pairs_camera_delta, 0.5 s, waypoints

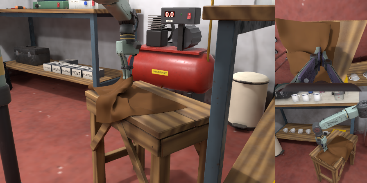R -41 -68 1127, 1 99 14, 81 -9 57, 2. Camera 808, 0 -96 -30

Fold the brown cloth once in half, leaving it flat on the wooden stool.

position x=-18 y=-34 z=-23 rotation rx=-0.5 ry=-0.3 rz=+0.8 grip=+2
